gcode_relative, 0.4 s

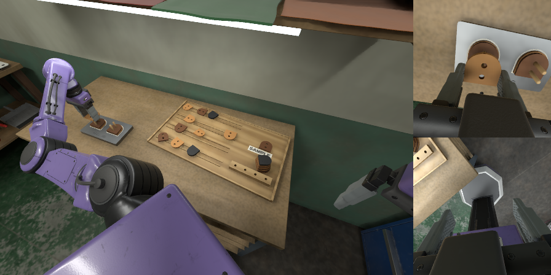R 326 -66 328, 0 0 -100, 0 -100 0, 94. L 54 809 81, -1 1 -100, 48 -88 -1, 53. Base. Head 50 51. Camera 99 59 597, 41 48 -78, 77 -64 0

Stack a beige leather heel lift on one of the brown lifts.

T2 G91 G1 X-0.7 Y-0.1 Z-4.6 A-0.7 B-0.1 C0.0 S43.0
